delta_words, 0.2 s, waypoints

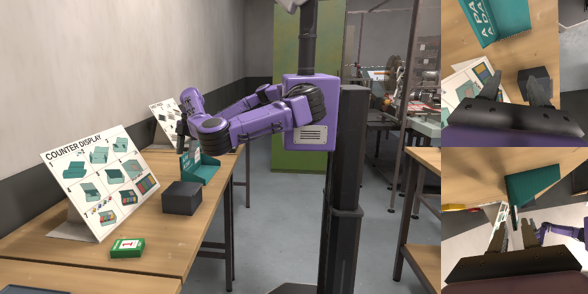R -109 385 1453, -25 31 -92, 96 0 -26, 30. L -146 332 1111, -17 98 -8, 75 8 -65, 55. Base. Camera 1374, -1 27 96, 100 3 0

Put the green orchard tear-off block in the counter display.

R right 0 tipaway 0 L left 23 down 7 near 107 tipnear 4 cw 14 tipleft 4 open 6 B500500499
